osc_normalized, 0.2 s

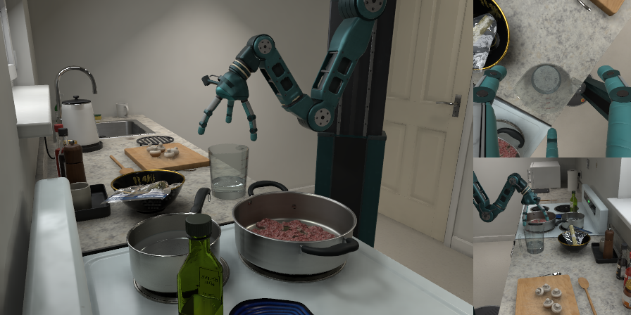R 281 -339 1118, -10 -17 -98, -75 66 -3, 148, tips 0 -84 153, 73 42 152, -73 42 153. Camera 1253 7 1312, -92 -30 -26, -31 95 0

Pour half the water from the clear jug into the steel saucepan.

[0.032, 0.016, 0.006, 0.025, -0.059, -0.052, -1.00, 0.000, 0.000, 0.000, 0.000, 0.000, 0.000, 0.000, 0.000, 0.000]
